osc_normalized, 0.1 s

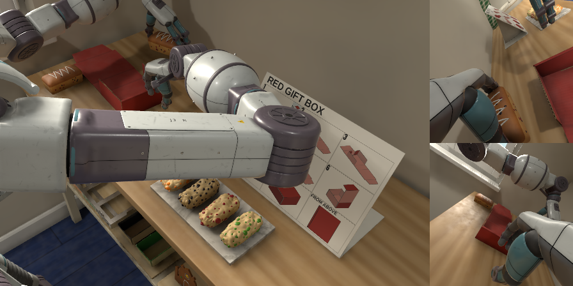R 593 46 137, 4 17 -98, 27 95 18, 49, tips 21 23 153, 30 93 154, 6 93 155. L 849 262 131, 14 1 -99, -10 100 0, 119, tips 22 19 149, 30 -135 152, 6 -130 154. Base. Camera -119 -759 938, 56 46 -68, 64 -77 0

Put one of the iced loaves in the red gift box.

[0.000, 0.000, 0.000, 0.000, 0.000, 0.000, 0.17, 0.000, 0.000, 0.000, 0.000, 0.000, 0.000, 0.000, 0.000, 0.000, -0.114, -0.003, -0.004, 0.001, -0.001, -0.055, -0.94, 0.000, 0.000, 0.000, 0.000, 0.000, 0.000, 0.000, 0.000, 0.000, 0.000, 0.000, 0.000]
